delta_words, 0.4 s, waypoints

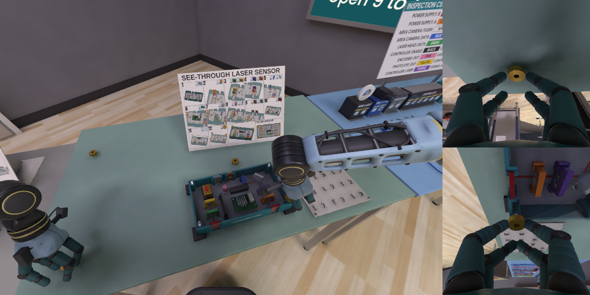R 222 468 249, 39 91 12, -27 -1 96, 21, tips 19 -18 130, 19 19 131, -19 6 126, -19 -5 126. L -395 521 70, 8 91 -41, 98 0 18, 29, tips 18 22 131, 19 -23 131, -19 -23 131, -19 23 131. Base. Head 0 47. Camera 549, 0 73 68, 100 0 0

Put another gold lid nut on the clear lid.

R right 0 tipaway 0 open 2t500498500i500502500m500502500r500498500 L down 4 cw 1 close 22t500486496i500520494m500520493r500480493 B500500500 E500500
